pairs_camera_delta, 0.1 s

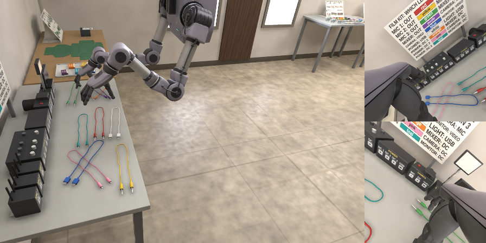R -612 -231 1601, -6 82 57, -94 14 -30, 92, tips 15 -12 123, 26 105 124, 5 84 123, -15 90 123, -38 96 106. L -364 -102 1100, -6 82 57, 94 -14 30, 96, tips 15 12 123, 26 -105 124, 5 -106 125, -16 -106 122, -40 -102 103. Base. Camera 897, 6 -82 -57

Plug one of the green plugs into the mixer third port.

R: grip=-20 thumb thumb_x=+0 thumb_y=+0 thumb_z=+0 index index_x=+0 index_y=-1 index_z=+0 middle middle_x=+0 middle_y=-41 middle_z=-44 ring ring_x=+3 ring_y=-51 ring_z=-53 little little_x=+12 little_y=-60 little_z=-33 | L: position x=+0 y=+0 z=+0
